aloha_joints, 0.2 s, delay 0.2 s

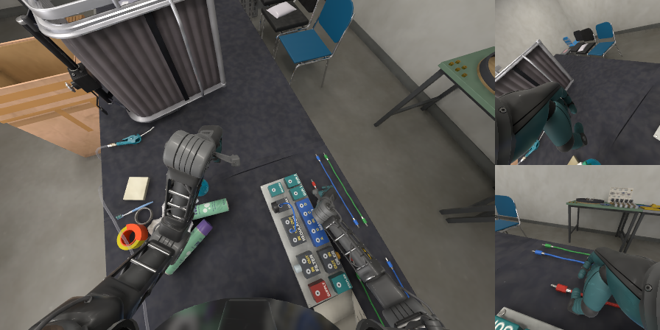R joints -17 34 -21 96 -26 -54 131, 416 -376 37, 47 16 -87, 32 -95 0, 12, tips 17 28 107, 17 66 108, 6 43 74, -10 40 67. L joints 20 1 -27 131 -7 -115 23, 450 91 419, 0 0 -100, -100 0 0, 11, tips 18 -28 106, 18 -65 107, 6 -43 75, -10 -41 66. Torso joints 506. Base. Head 0 69. Camera 216 0 895, 36 0 -93, 0 -100 0
[0.354, 0.020, -0.475, 2.284, -0.126, -2.011, 0.407, 0.11, 0.018, -0.028, 0.106, 0.018, -0.065, 0.107, 0.006, -0.043, 0.075, -0.010, -0.041, 0.066, -0.305, 0.599, -0.370, 1.684, -0.453, -0.945, 2.283, 0.12, 0.017, 0.028, 0.107, 0.017, 0.066, 0.108, 0.006, 0.043, 0.074, -0.010, 0.040, 0.067, 0.506, 0.000, 0.000, 0.000, 0.000, 1.200]

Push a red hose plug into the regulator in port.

[0.354, 0.020, -0.475, 2.284, -0.126, -2.012, 0.407, 0.12, 0.017, -0.028, 0.106, 0.018, -0.065, 0.107, 0.006, -0.043, 0.075, -0.010, -0.041, 0.066, -0.286, 0.587, -0.369, 1.654, -0.454, -0.922, 2.284, 0.13, 0.017, 0.028, 0.107, 0.017, 0.066, 0.108, 0.006, 0.043, 0.074, -0.010, 0.040, 0.067, 0.506, 0.000, 0.000, 0.000, 0.000, 1.200]
